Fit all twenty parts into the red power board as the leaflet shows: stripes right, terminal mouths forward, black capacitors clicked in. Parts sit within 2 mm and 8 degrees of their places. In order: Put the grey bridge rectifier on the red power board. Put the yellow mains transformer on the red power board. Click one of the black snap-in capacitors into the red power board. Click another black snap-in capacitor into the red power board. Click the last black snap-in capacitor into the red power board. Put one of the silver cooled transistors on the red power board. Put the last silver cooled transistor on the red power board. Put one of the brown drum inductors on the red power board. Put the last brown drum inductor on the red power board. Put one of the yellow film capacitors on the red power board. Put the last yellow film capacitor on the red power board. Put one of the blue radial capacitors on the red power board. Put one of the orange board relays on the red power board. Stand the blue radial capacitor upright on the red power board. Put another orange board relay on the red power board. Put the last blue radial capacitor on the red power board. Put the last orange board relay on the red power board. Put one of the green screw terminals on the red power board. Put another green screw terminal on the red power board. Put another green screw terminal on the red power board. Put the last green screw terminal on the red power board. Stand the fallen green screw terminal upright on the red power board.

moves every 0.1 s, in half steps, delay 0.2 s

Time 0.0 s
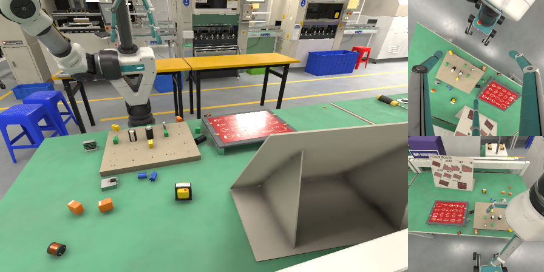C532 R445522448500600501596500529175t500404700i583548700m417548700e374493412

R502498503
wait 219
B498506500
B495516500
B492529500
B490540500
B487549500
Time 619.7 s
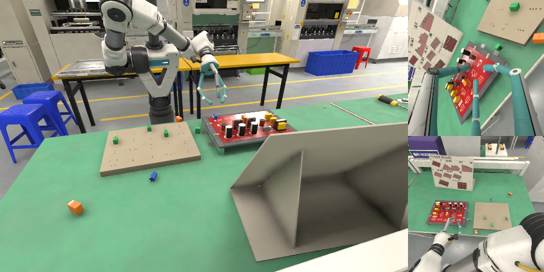C532 R511577442518561423486579560039t500474699i523513700m477513700e429495452

hold
hold
hold
hold
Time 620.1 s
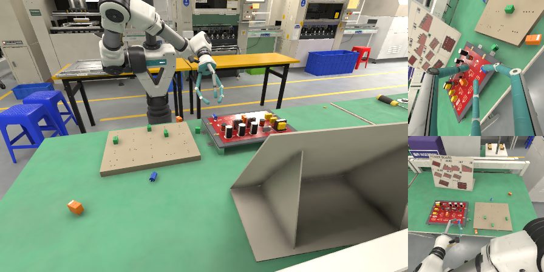C532 R510578443517562423485579560039t500474699i523513700m477513700e427496455

hold
hold
hold
hold
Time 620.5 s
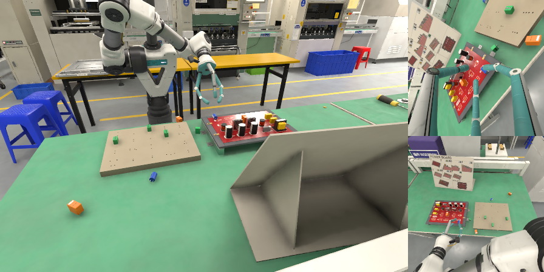C532 R509578443518562423486579560039t500474699i523513700m477513700e426496454

R501510502
R501524502
R501540502
R501548502
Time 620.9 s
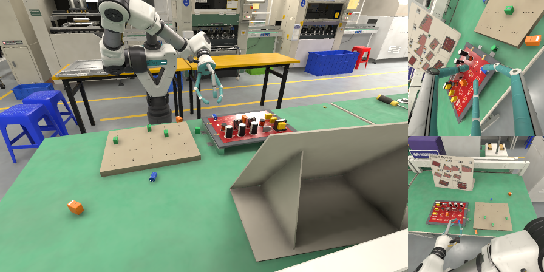C532 R509578443518562423486579560039t500474699i523513700m477513700e425496454

R501546502
R501538502
hold
R500510503
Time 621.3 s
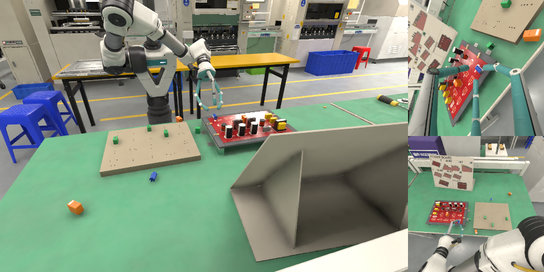C532 R509586443517562423486579560039t500474699i523513700m477513700e428499453

hold
hold
hold
R504504492499498498500t500505500i495497500m505497500
R505510484499494498500
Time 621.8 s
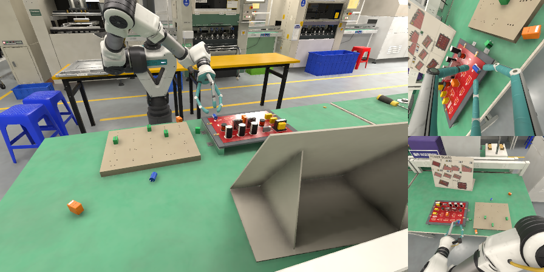C532 R509588443518562423486579560039t500474699i523513700m477513700e430500452

R505516476i495497500m505497500
R505518476t500502500i496498499m504498499
R504516482t500511497i485491495m515492495
R506510488t500502500i496498499m504498499
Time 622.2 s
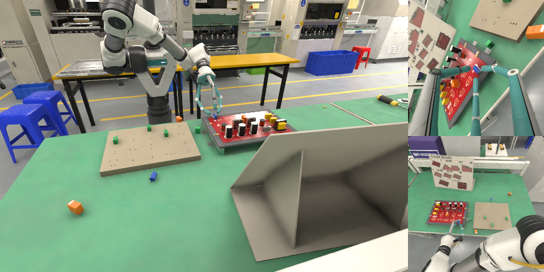C532 R510589441519561423485579559029t500479699i518510700m482510700e429501451

Ri503502501m497502501
R503502498i505505502m495505502
Ri504505502m495504502
Ri501501500m498501500
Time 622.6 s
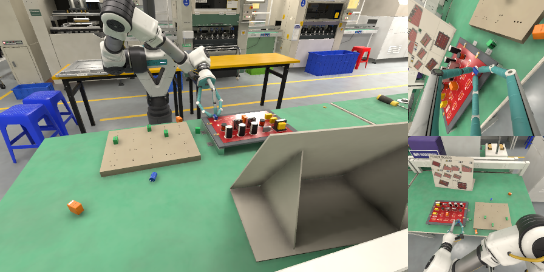C532 R511592438520561423485579559019t500482699i514506699m487507698e428503450

hold
Ri501501500m499501500
R501498502t500499500i488494498m512494498
hold
Rm511495498
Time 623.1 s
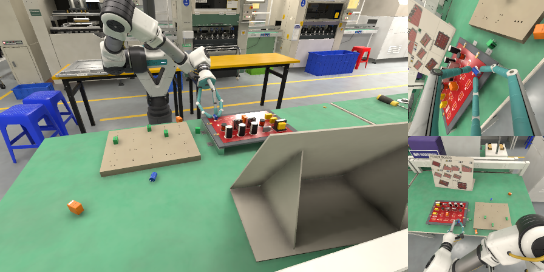C532 R511592438520561423485579559024t500481699i516509699m484509699e429503449

Ri491498498m509499498
Ri491500498
hold
hold
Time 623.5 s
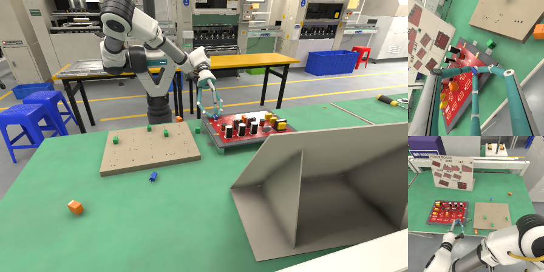C532 R511592438520561423485579559018t500480699i512504699m487505699e428503449

Ri491498497
hold
hold
R500480503
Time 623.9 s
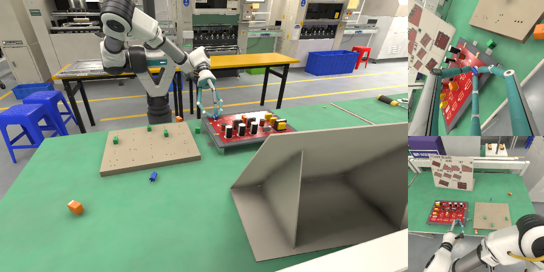C532 R511592438520561423485579559018t500480699i512505700m487505699e428503449

R499464498500502497500
R493456480508514487500
R485464456519528471500e442504468
R482476434530542456500e427522452
